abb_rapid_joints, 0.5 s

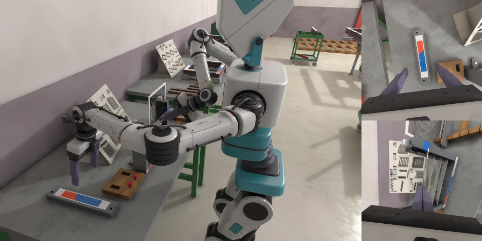R joints 119 -5 -118 128 -126 88 50, 429 7 225, 82 -1 -57, -57 0 -82, 1. L joints 90 56 -89 76 85 -80 -159, 581 399 173, 20 0 -98, 0 -100 0, 95. Torso joints 361. Base. Camera 47 966 772, 26 -84 -47, -95 -30 2
T_ROB_R: MoveAbsJ [118.8,-5.0,-117.9,127.6,-125.5,88.2,50.0], vmax, fine, tool0;
T_ROB_R: g_MoveTo 1.1;
T_ROB_L: MoveAbsJ [89.7,55.7,-89.1,76.4,85.4,-79.9,-159.1], vmax, fine, tool0;
T_ROB_L: g_MoveTo 94.9;
Set_torso [360.5];
Set_base [0.0,0.0,0.0];

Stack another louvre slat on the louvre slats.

T_ROB_R: MoveAbsJ [117.9,-4.9,-119.4,125.8,-127.2,86.9,49.3], vmax, fine, tool0;
T_ROB_R: g_MoveTo 0.1;
T_ROB_L: MoveAbsJ [89.6,55.7,-89.1,76.3,85.4,-79.8,-159.2], vmax, fine, tool0;
